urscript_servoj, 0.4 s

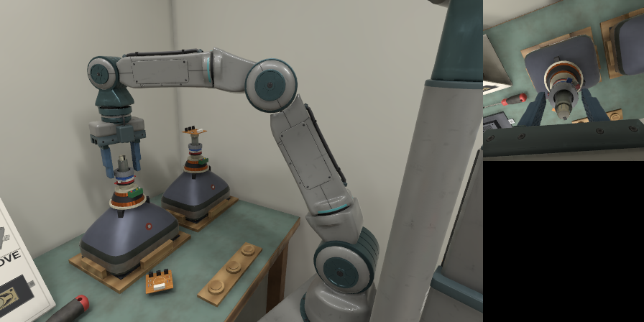R joints -16 24 23 71 -9 87 -147, 515 279 998, 0 0 -100, 9 -100 0, 56. Torso joints 320. Camera -140 489 1247, 69 -64 -33, -67 -74 2
servoj([-0.2852, 0.4209, 0.4044, 1.2357, -0.1635, 1.5184, -2.5693])
rq_move(126)
set_torso([0.320])

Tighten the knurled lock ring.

servoj([-0.2792, 0.4221, 0.4116, 1.2357, -0.1664, 1.5193, -2.6154])
rq_move(135)
